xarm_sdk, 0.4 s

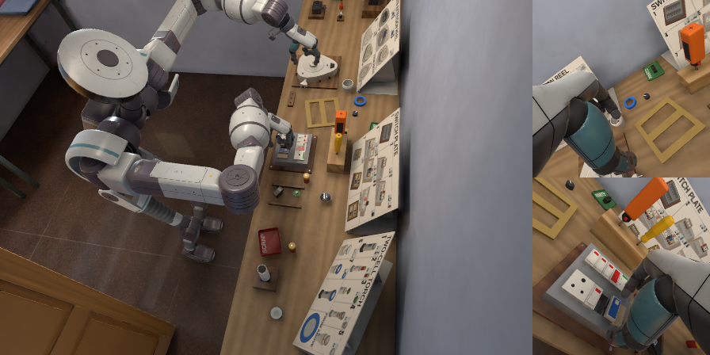R 572 163 99, -4 -23 -97, 100 0 -4, 34, tips 22 21 153, 21 96 155, 8 54 92. L 639 503 254, 0 0 -100, -100 -1 0, 41, tips 21 -16 153, 21 -101 154, 9 -54 92. Base. Camera 845 -699 1335, -21 48 -85, 97 20 -13
right.set_servo_cartesian([572.4, 163.0, 98.8, -177.7, 13.1, 90.3])
right.set_gripper_position(242)
right.move_thumb(21.6, 21.0, 152.8)
right.move_index(21.3, 96.4, 154.6)
right.move_middle(8.1, 54.3, 92.3)
left.set_servo_cartesian([639.1, 503.3, 253.8, -180.0, -0.1, -89.2])
left.set_gripper_position(293)
left.move_thumb(21.3, -16.0, 153.0)
left.move_index(20.8, -100.7, 154.1)
left.move_middle(8.8, -54.3, 92.4)
base.move(0.0, 0.0, 0.0)

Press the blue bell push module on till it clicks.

right.set_servo_cartesian([544.9, 156.8, 90.2, -171.5, 0.0, 89.9])
right.set_gripper_position(236)
right.move_thumb(20.9, 20.5, 152.8)
right.move_index(21.3, 94.5, 154.6)
right.move_middle(8.1, 54.4, 92.9)
left.set_servo_cartesian([640.0, 501.5, 255.1, -180.0, 0.0, -89.2])
left.set_gripper_position(296)
left.move_thumb(21.3, -15.8, 153.0)
left.move_index(20.9, -101.4, 154.5)
left.move_middle(8.8, -54.7, 92.2)
base.move(-0.1, 0.0, 0.0)
